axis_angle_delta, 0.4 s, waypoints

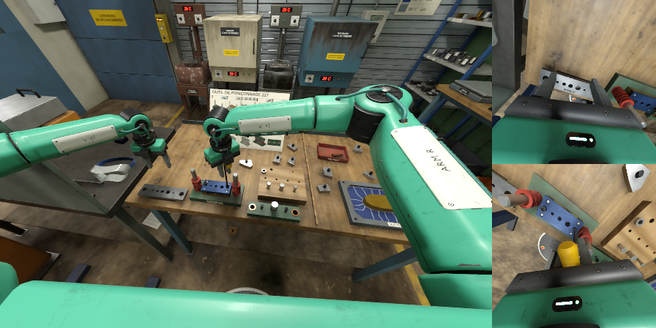R 536 104 155, -1 0 -100, 65 -76 -1, 19. L 596 395 114, -1 -1 -100, 8 -100 1, 68. Base. Head 3 46. Camera 136 7 616, 69 3 -72, 5 -100 0

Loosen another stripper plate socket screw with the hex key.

right position: 0.0 0.0 6.0; rotation: 0.20 -0.80 -0.57 0.4; gripper: 1.1
left position: -0.8 -3.0 3.0; rotation: -0.01 0.02 1.00 10.6; gripper: 7.2
base: 0.0 0.0 0.0
head: 0.1 0.0
